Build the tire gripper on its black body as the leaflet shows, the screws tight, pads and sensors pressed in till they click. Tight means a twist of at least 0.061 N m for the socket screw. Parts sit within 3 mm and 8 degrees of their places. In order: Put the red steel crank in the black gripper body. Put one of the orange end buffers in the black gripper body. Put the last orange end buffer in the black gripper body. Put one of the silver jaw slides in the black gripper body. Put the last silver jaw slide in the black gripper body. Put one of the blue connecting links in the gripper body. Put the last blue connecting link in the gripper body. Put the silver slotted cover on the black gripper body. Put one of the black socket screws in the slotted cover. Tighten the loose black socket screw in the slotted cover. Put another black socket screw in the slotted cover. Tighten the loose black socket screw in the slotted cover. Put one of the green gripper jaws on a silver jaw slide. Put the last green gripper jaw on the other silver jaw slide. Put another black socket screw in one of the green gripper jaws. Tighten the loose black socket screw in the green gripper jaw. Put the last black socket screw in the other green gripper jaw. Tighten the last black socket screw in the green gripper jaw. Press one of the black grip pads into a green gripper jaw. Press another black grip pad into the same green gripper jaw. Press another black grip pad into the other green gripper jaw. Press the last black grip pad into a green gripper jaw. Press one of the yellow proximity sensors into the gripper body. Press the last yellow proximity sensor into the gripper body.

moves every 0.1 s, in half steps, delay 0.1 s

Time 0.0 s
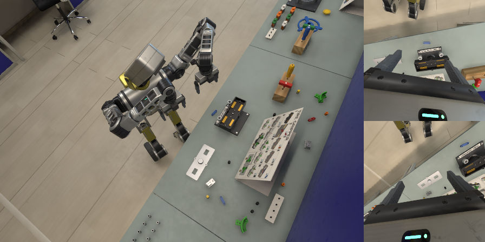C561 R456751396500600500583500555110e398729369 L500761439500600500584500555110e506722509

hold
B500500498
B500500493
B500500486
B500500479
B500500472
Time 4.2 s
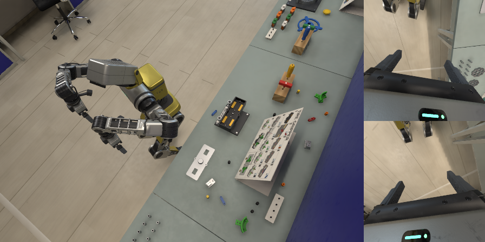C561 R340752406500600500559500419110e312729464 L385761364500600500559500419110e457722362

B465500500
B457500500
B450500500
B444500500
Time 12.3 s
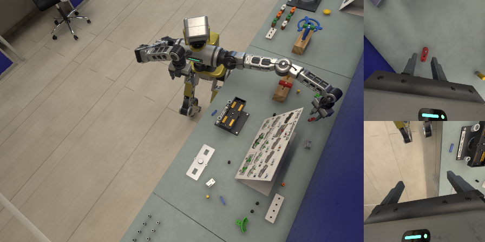C561 R468758450500600500590500457110e415736486 L652823411490599497470500595036e608767465

hold
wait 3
L500498500
hold
hold
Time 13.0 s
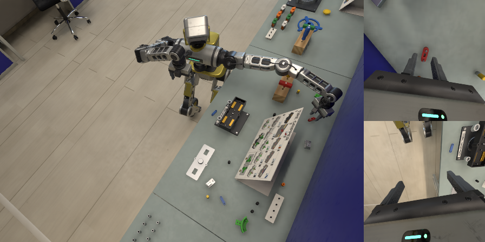C561 R468758450500600500590500457110e415736486 L652823411490599497470500595036e608767465

hold
L500512500
L500526500
L499532501501502501500
L499528501
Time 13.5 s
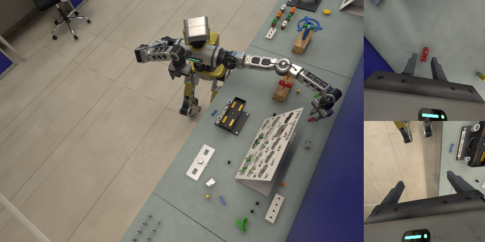C561 R468758450500600500591500457110e415736486 L652826411490599497470500596036e608768464

L500522500
L501516501
L500508500
L500502500
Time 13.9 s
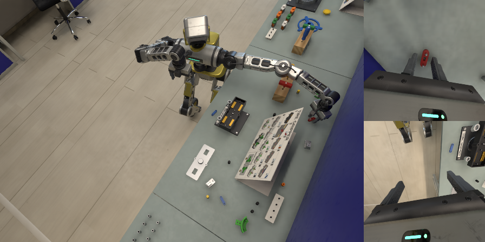C561 R468758450500600500590500457110e415736486 L652831411489599497471499596036e608770464

hold
L500500500500500500464
L500500500
hold
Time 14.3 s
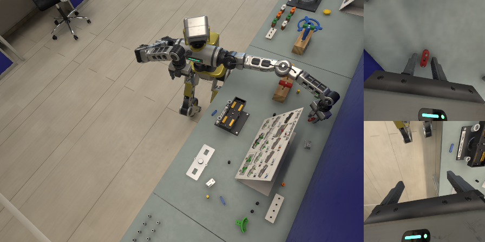C561 R468758450500600500590500457110e415736486 L652831411489599497471499596016e608770464

hold
hold
hold
L500484500
L496464501500502500500
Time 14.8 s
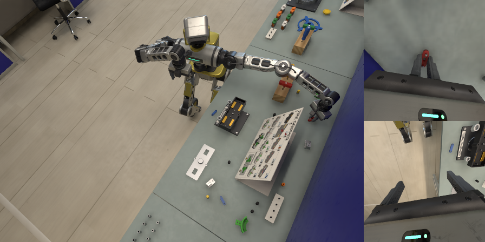C561 R468758450500600500590500457110e415736486 L652830411489599497471499596014e608769464

L476438503499510499500
L450420502500520500500
L433414507500528500500
L423418508501530501500
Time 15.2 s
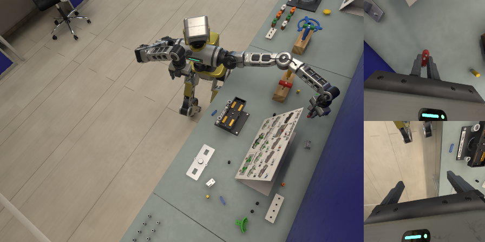C561 R468758450500600500590500457110e415736486 L643814411490600498484500599014e608756472

L420424514501530501500
L416430518500530503500
L410442529500530503500
L406454540501532501500
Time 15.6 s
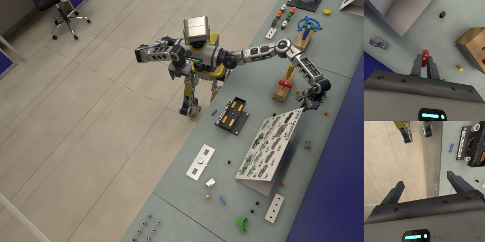C561 R468758450500600500590500457110e415736486 L626800416490599501506500600014e606744483

L406470551500532500500
L406482557500530503500
L404492555500530503500
L402500550501530501500e498498548
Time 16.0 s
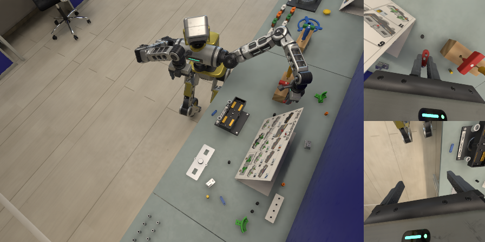C561 R468758450500600500590500457110e415736486 L606795427490600503528500596014e604738497

L395502534501532501500e506512527
L390500517501532501500e506510500
L388500499501532501500
L389500485501530501500
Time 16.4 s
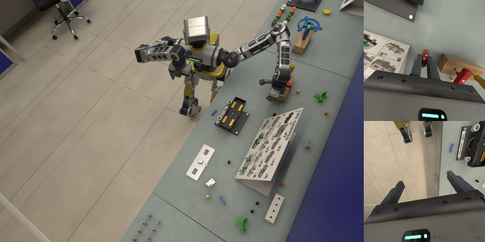C561 R468758450500600500590500457110e415736486 L583795432492600505550499587014e605739499

L389500474500530503500
L391502470500530503500
L391502467500532503500
L391504467500532503500e479502403
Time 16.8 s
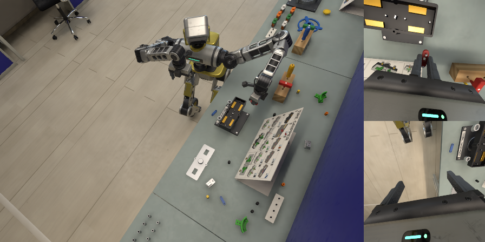C561 R468758450500600500590500457110e415736486 L560795426493599508568499573014e604741482

R500500500 L392508468500530503500e463486409
L395516474500530503500e451476417
L414536484500528503500
L441554495500524503500
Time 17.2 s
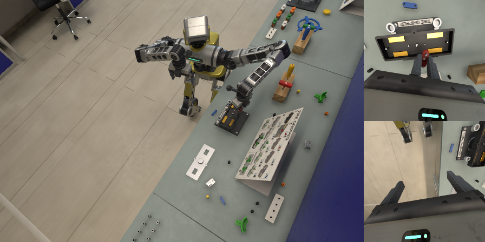C561 R468758450500600500590500457110e415736486 L539799421495599510582498557014e595736464

L469552499498514504500
L487538498
L497520497
L501506499500500500500
